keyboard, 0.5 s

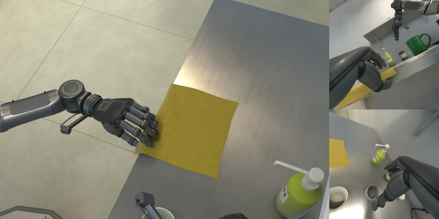R 73 745 135, 0 100 0, 93 0 38, 114, tips 18 -13 147, 25 124 148, 5 125 149, -15 125 145, -33 123 122. L -90 964 443, 72 50 -48, -46 86 20, 48, tips 18 -23 148, 25 -88 149, 5 -90 149, -14 -89 145, -33 -92 130. Camera 965, -3 87 49, 100 3 0

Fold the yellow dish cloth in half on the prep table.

L> a3 r4 w1 x13 thumb 0 -5 0 index 0 6 0 middle 0 5 0 ring 0 6 0 little 0 7 0
